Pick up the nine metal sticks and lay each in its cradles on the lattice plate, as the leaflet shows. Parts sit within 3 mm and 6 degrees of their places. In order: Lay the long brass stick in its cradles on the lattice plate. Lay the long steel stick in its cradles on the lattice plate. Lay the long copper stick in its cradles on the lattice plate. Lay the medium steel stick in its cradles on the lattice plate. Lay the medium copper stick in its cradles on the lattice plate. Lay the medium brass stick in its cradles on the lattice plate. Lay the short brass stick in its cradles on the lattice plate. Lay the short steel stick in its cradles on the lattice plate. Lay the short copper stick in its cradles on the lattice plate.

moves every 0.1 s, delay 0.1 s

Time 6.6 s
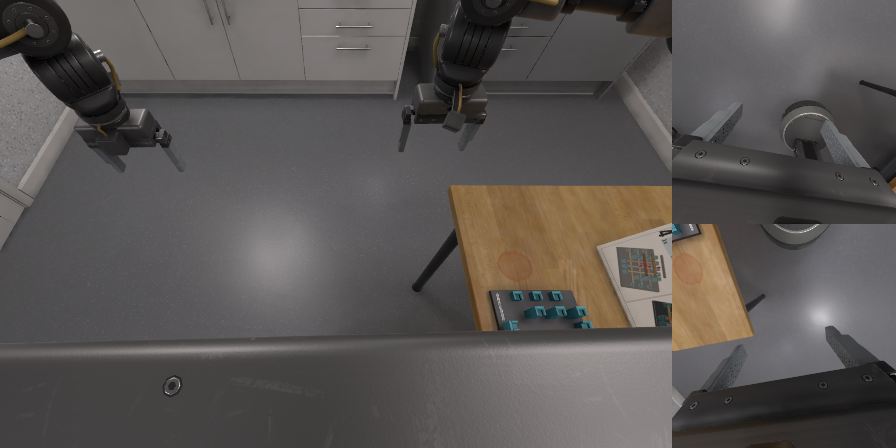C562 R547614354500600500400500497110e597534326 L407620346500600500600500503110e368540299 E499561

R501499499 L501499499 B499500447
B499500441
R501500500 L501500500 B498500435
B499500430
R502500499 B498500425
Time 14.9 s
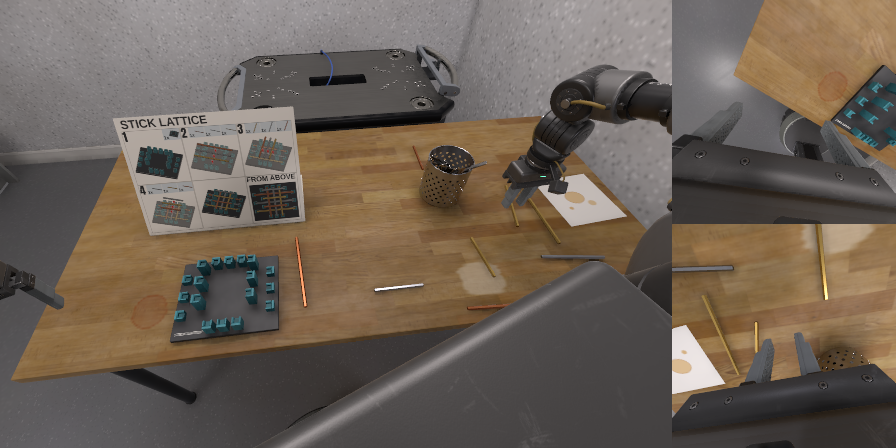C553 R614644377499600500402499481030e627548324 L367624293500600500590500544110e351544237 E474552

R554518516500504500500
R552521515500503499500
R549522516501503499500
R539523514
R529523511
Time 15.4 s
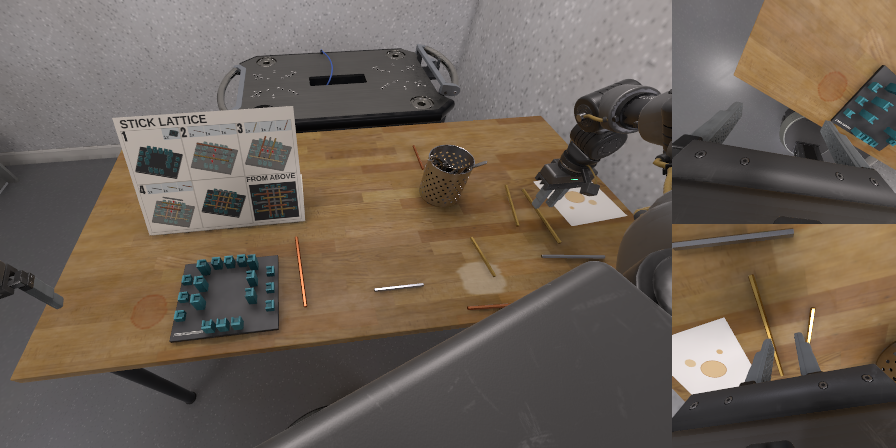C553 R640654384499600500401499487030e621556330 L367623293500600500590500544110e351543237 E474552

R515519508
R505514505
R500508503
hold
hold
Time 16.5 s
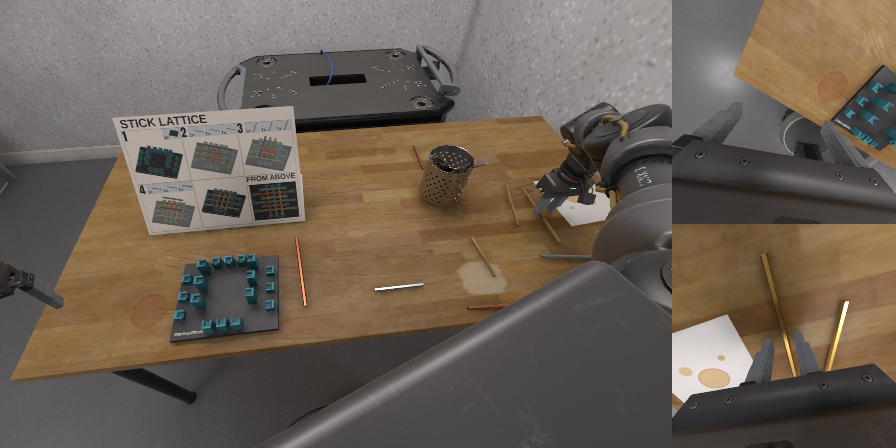C553 R645664387500600500401500487030e609570337 L367623293500600500590500544110e351543237 E474552

R500505500
R500502500
R500501500
hold
R500501500500500500478
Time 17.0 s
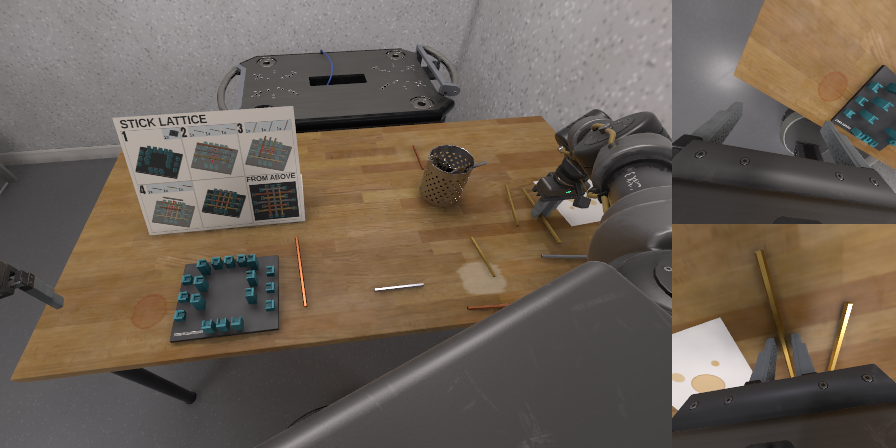C553 R645667387500600500401500488022e608573337 L367624293500600500590500544110e351543237 E474552

hold
hold
hold
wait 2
R500495500
R499488500
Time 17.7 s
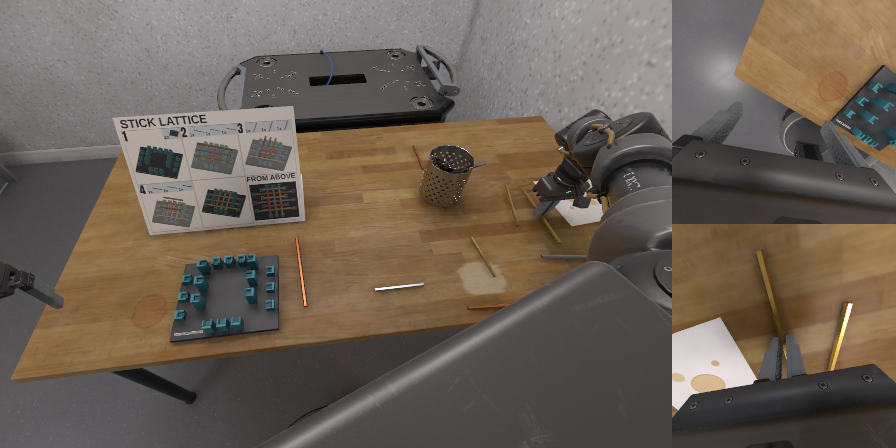C553 R645667387500600500401500488008e608573337 L367624293500600500590500544110e351544237 E474552

R497475498
R491466494500499500500
R479461488500497501500
R467464482499494501500
R456472477499491500500
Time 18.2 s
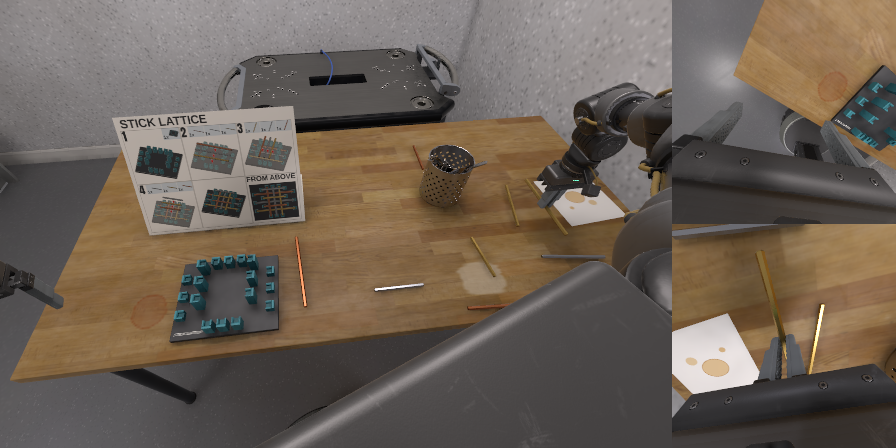C553 R639653384500600501401500485008e618559332 L367624293500600500590500544110e351543237 E474552

R449482475500489500500
R446493475500488501500
R445498476499487501500
R444500476499487501500
R444500475499487501500
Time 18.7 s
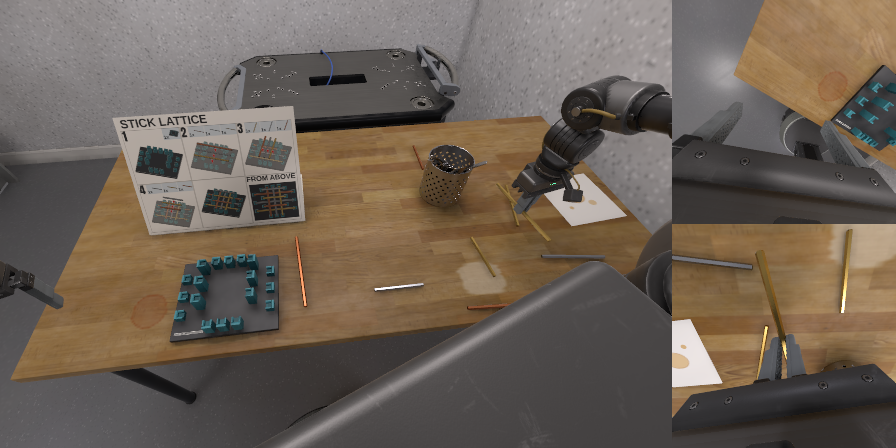C553 R614647372500600501406501466008e630552320 L367623293500600500590500544110e351544237 E474552

R444499474499487501500
R444499474499486500500
R444499476500486500500
R445500477500487501500
R444500477499487501500e479500523
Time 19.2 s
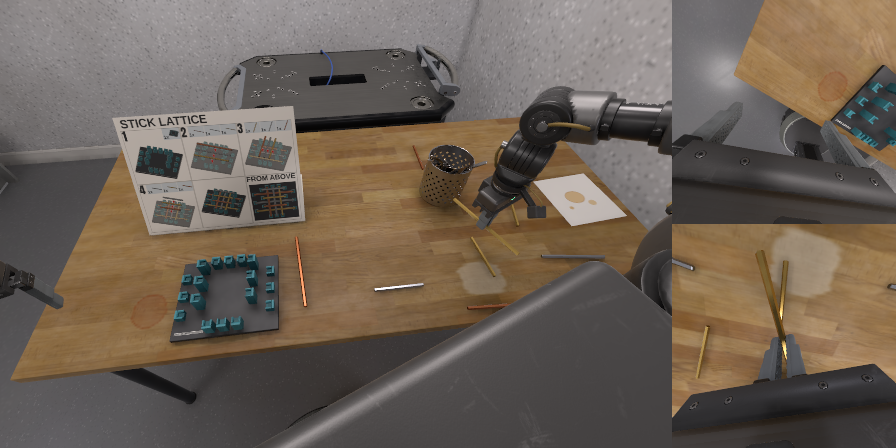C553 R586646360500600501417501445008e628552323 L367623293500600500590500544110e351543237 E474552

R445501476499487500500e474499527
R444501477499487500500e468500530
R445501478500487500500e465502530
R444500478500486501500e460504530
R445500478499486501500e455503530
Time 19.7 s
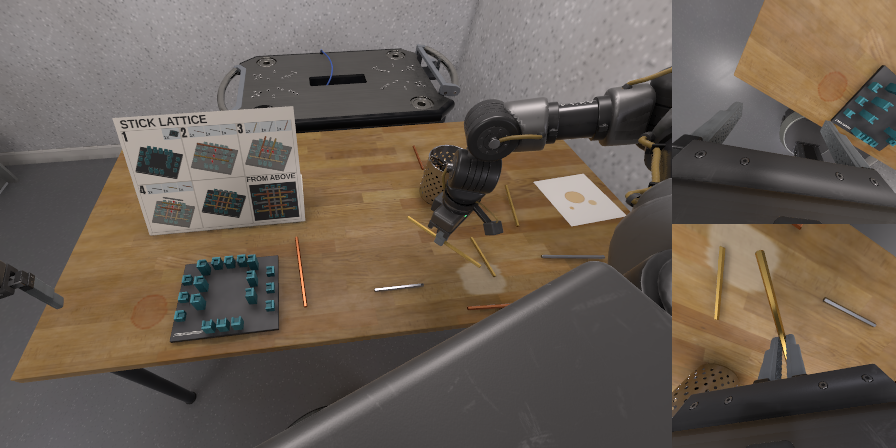C553 R559647349500600501431501427008e614553336 L367624293500600500590500544110e351544237 E474552

R445499479499487500500
R443499480500487500500e441499530
R442499480500487500500e436497527
R441498481500487500500e433496523
R442499481500487500500e430492518
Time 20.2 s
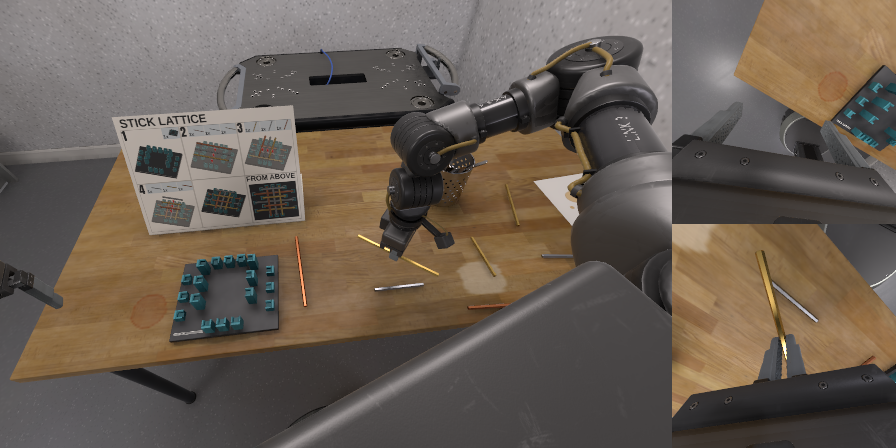C553 R531646338500600500450500413008e587553351 L367623293500600500590500544110e351544237 E474552

R443500481500486500500e429495512
R444500482500486500500e434496507
R443500482500487501500e436502501
R443500483500487501500e439501497
R443501482500487500500e439503493
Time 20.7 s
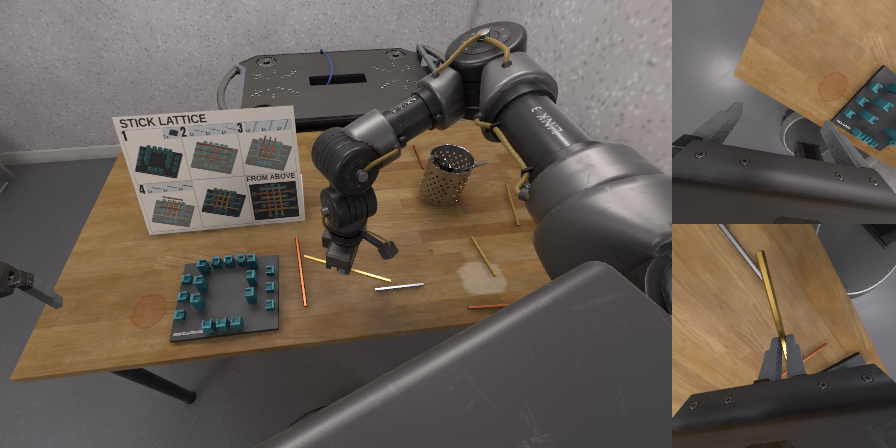C553 R502646329500600501471501404008e553551356 L367623293500600500590500544110e351543237 E474552

R443500483500487500500e440501489
R442500485500487500500e444502486
R443500486500487501500e446500483
R442500484500487501500
R444500484500487501500
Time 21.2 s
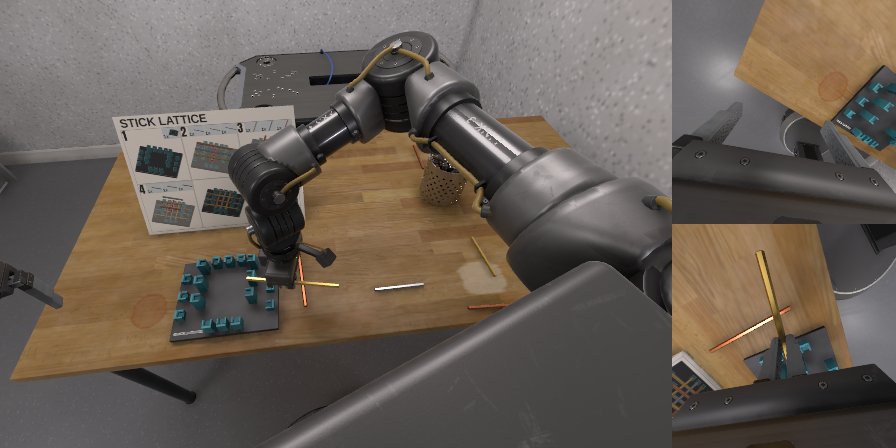C553 R473647321500600500494500400008e523552350 L367623293500600500590500544110e351543237 E474552

R444500484500488500500
R445501487500490500500
R445503488501493501500
R454507491501496501500
R465512493e472508475
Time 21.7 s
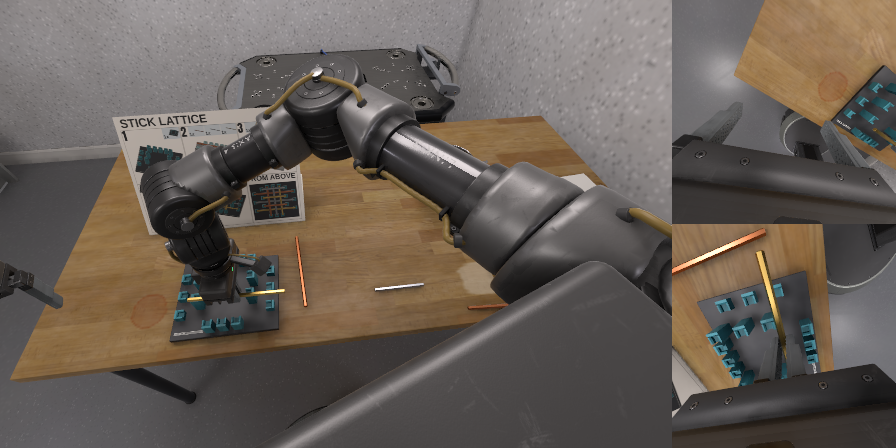C553 R445648314500600500511500401008e498554336 L367623293500600500590500544110e351543237 E474552

R481518496500499501500e483510484
R493522499
R500519501
R502513501e502514500
R501505501
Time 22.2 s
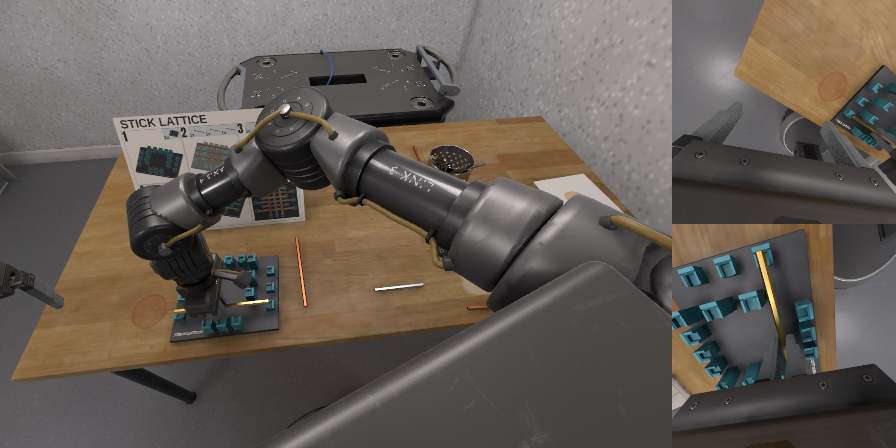C553 R438657312499600500513500401008e490560328 L367624293500600500590500544110e351544237 E474552

hold
hold
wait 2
R500503500
R500506500
R499507499
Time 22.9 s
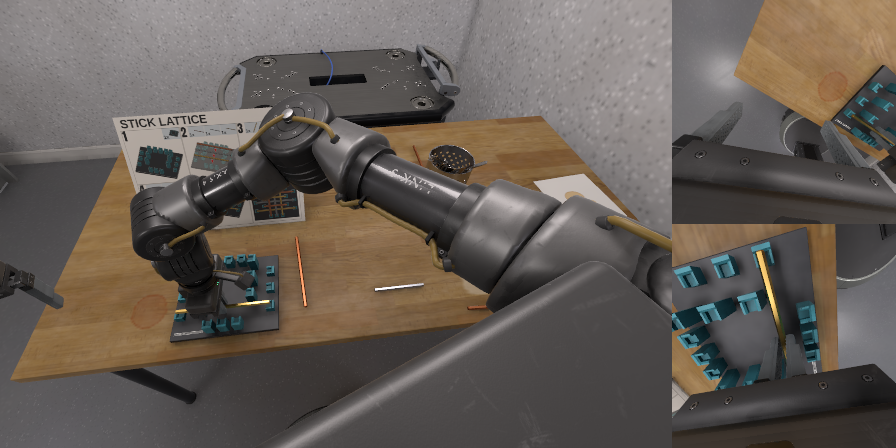C553 R438658313499600500512500401008e490562328 L367624293500600500590500544110e351543237 E474552

R499506500
R500504500
R501503500500500500514
R500502500500500499508
R500501500
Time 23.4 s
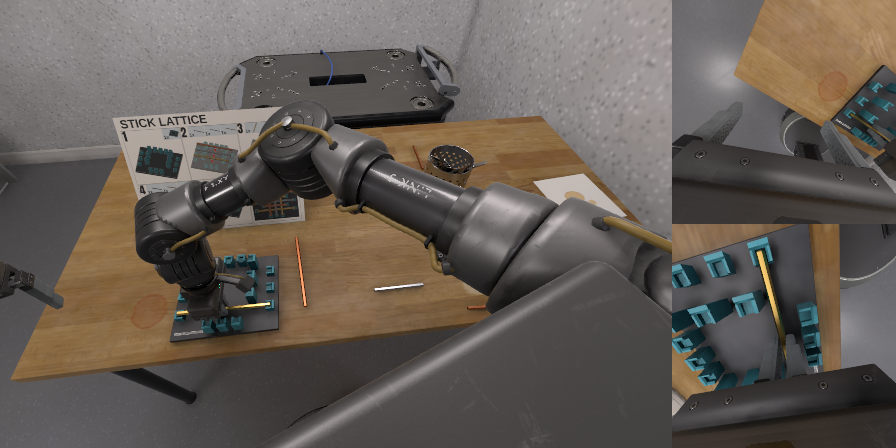C553 R438661313499600500512500401008e490564328 L367623293500600500590500544110e351544237 E474552

hold
hold
hold
hold
R500494500
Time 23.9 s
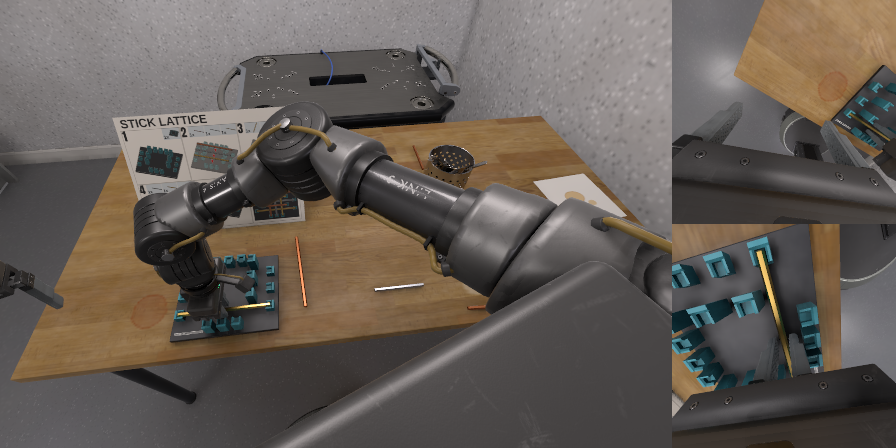C553 R438661313500600500512500401016e490564327 L367624293500600500590500544110e351544237 E474552

R501488500
R501479500
R503473500500500500514
R512473503
R525479507
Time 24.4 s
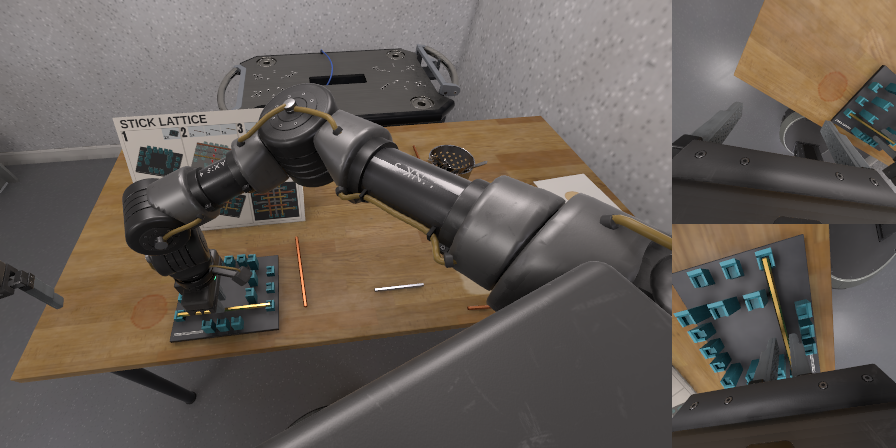C553 R439652313500600500512500401016e491559329 L367624293500600500590500544110e351544237 E474552

R540485512
R550490515e541489531
R556495517e547492531
R558499516e549494528
R558501516
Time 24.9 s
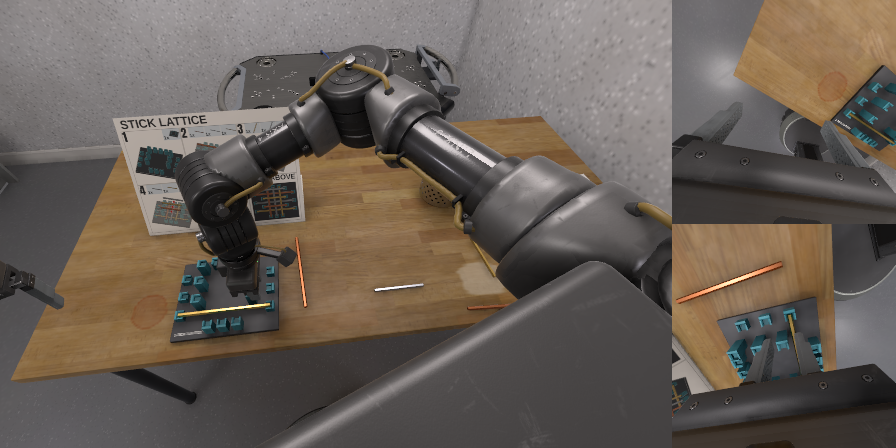C553 R461647319499600500512500401030e508553342 L367624293500600500590500544110e351543237 E474552

R557500516
R558502515
R558501514
R558501511
R558499510e557496509
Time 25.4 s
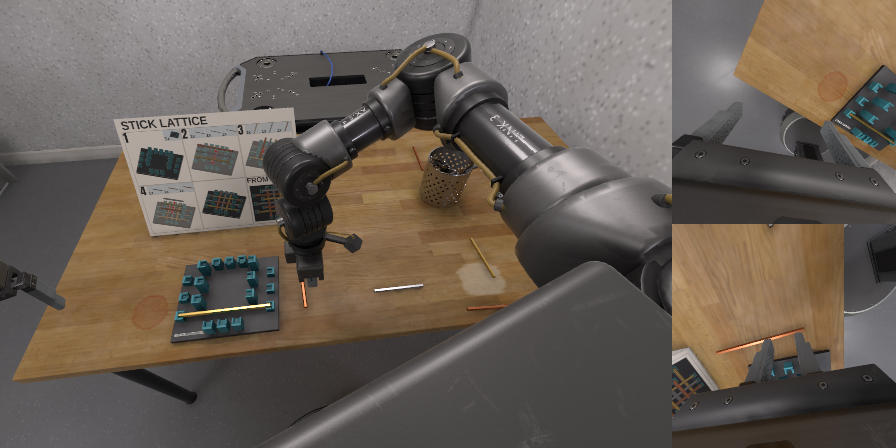C553 R490648327499600500512500401030e535554353 L367625293500600500590500544110e351544237 E474552

R558499510e557495505
R558500510e561496502
R560500510e564497497
R560500510
R560500509
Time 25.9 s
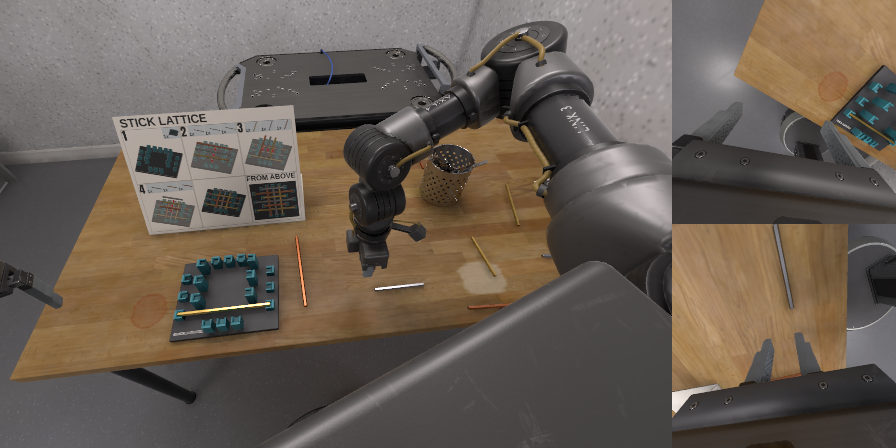C553 R519646332499600500512500401030e565551355 L367623293500600500590500544110e351543237 E474552

R559501507
R558500507
R558500507
R558501506
R558502504e560498463
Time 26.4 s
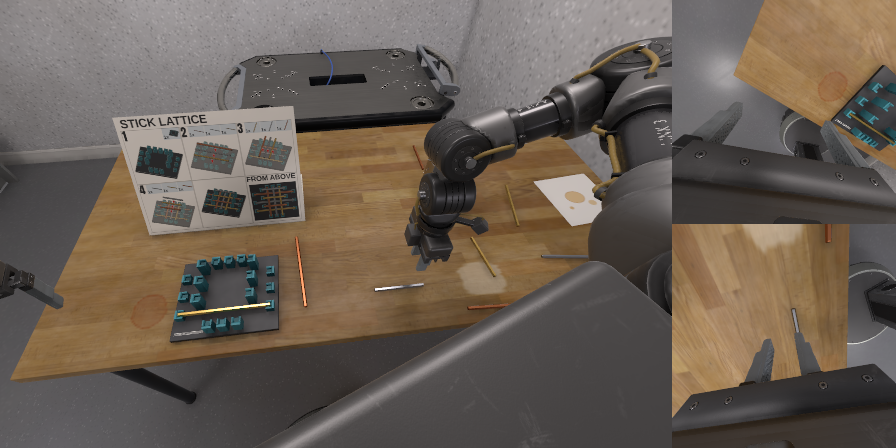C553 R549647336499600500512500401030e599551345 L367624293500600500590500544110e351543237 E474552

R558501504e556499458
R558500504e553500454
R558499504e548502451
R559499503e543503449
R559499501
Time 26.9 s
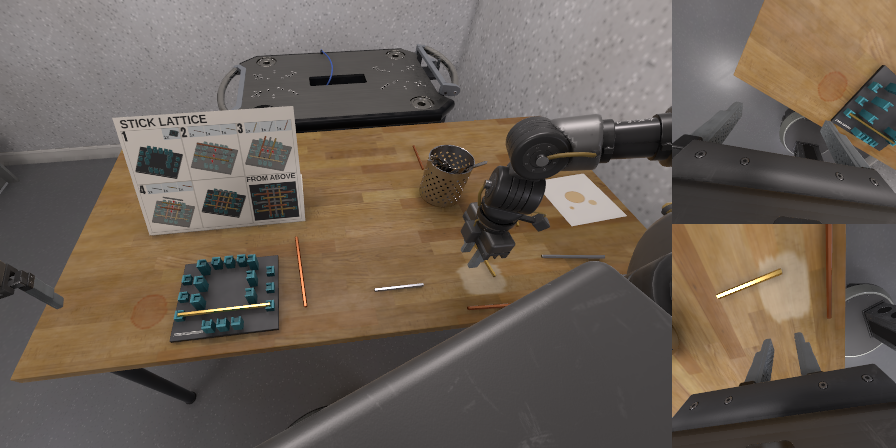C553 R575647338499600500512500401030e627551324 L367624293500600500590500544110e351544237 E474552

R560500500
R559501499
R559502498e522506453
R558501497e518506457
R558501498e513503465
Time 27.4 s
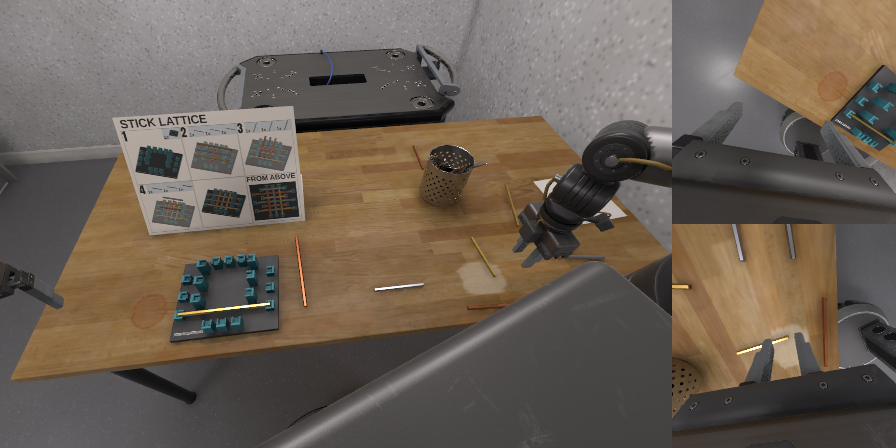C553 R608647338499600500512500401030e643553299 L367623293500600500590500544110e351543237 E474552

R559501498e510497470
R559502499
R559502497
R558505495
R555511494
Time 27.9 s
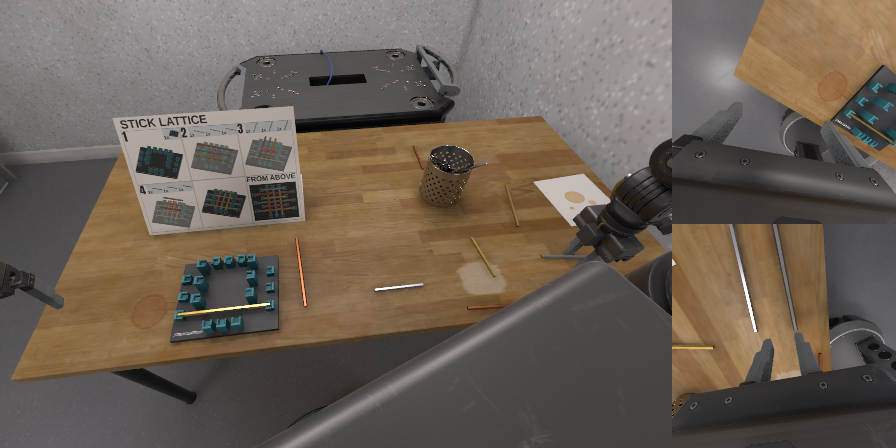C553 R637648337499600500512500401030e648553285 L367624293500600500590500544110e351544237 E474552

R549518494e500502498
R535524497e498505505
R521527499
R509522500
R503514500
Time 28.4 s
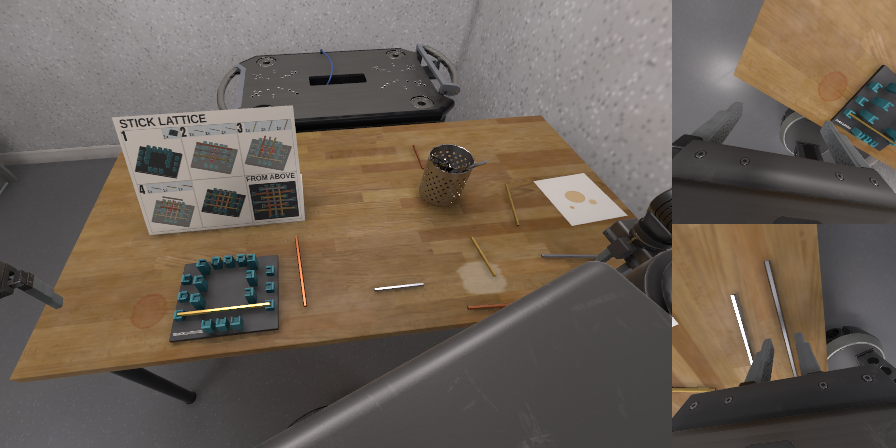C553 R656659335499600500512500401030e648554285 L367623293500600500590500544110e351543237 E474552

R500506500
hold
hold
hold
R499506500
R498511499
